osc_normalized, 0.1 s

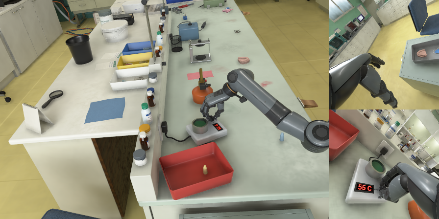R 370 -764 58, 6 -13 -99, 67 -73 14, 11, tips 14 33 123, 24 56 124, 6 65 125, -14 43 56. L 606 -13 260, 0 0 -100, -100 0 0, 96, tips 17 13 122, 29 -106 123, 6 -107 125, -18 -107 121. Camera 1103 -117 792, -50 -66 -56, -73 67 -14

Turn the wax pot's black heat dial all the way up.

[-0.003, 0.000, 0.059, 0.000, 0.000, 0.000, 0.47, 0.006, -0.014, 0.000, 0.004, 0.018, 0.000, 0.000, 0.000, 0.000, 0.000, -0.003, 0.016, 0.000, 0.000, 0.000, 0.000, 0.000, 0.000, -1.00, 0.000, 0.000, 0.000, 0.000, 0.000, 0.000, 0.000, 0.000, 0.000, 0.000, 0.000, 0.000]
